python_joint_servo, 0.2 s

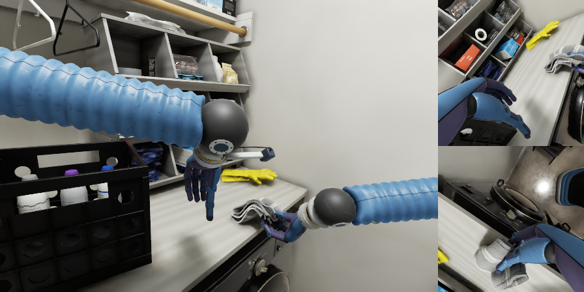R joints 103 41 -105 129 -130 54 69, 656 13 61, 80 59 -12, -10 -7 -99, 12, tips 15 23 145, 26 49 143, 5 51 144, -11 44 137. L joints 139 52 -113 140 80 -90 105, 489 204 174, 8 3 -100, -93 -37 -9, 58, tips 15 -5 144, 23 -77 142, 6 -78 142, -11 -78 137. Torso joints 460. Camera 26 175 432, 97 1 -24, 2 -100 5
right.servo_j([1.803, 0.710, -1.837, 2.252, -2.263, 0.945, 1.201])
right.gripper.move(0.012)
right.move_thumb(0.015, 0.023, 0.145)
right.move_index(0.026, 0.049, 0.143)
right.move_middle(0.005, 0.051, 0.144)
right.move_ring(-0.011, 0.044, 0.137)
left.servo_j([2.420, 0.904, -1.978, 2.448, 1.397, -1.564, 1.835])
left.gripper.move(0.058)
left.move_thumb(0.015, -0.005, 0.144)
left.move_index(0.023, -0.077, 0.142)
left.move_middle(0.006, -0.078, 0.142)
left.move_ring(-0.011, -0.078, 0.137)
torso.move(0.460)

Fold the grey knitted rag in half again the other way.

right.servo_j([1.914, 0.659, -1.829, 2.159, -1.908, 0.978, 0.997])
right.gripper.move(0.000)
right.move_thumb(0.018, 0.064, 0.139)
right.move_index(0.018, 0.026, 0.131)
right.move_middle(0.005, 0.035, 0.136)
right.move_ring(-0.010, 0.040, 0.135)
left.servo_j([2.419, 0.904, -1.979, 2.449, 1.395, -1.564, 1.836])
left.move_thumb(0.015, -0.005, 0.143)
left.move_ring(-0.011, -0.079, 0.137)
